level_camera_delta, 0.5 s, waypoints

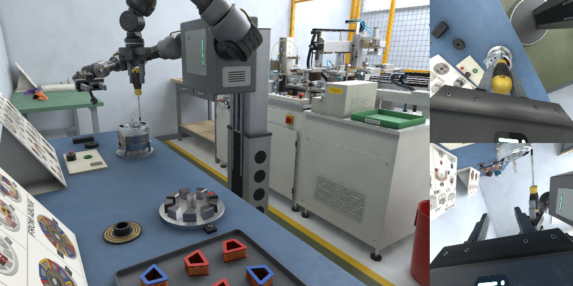R -478 150 1241, 57 6 -82, 82 0 57, 55. L -298 116 1190, 0 100 0, 96 0 -29, 32. Base. Camera 390, 0 30 96, 100 1 0

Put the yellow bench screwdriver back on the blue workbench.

R501500500500500500500 L474472491500395500468 B500500500
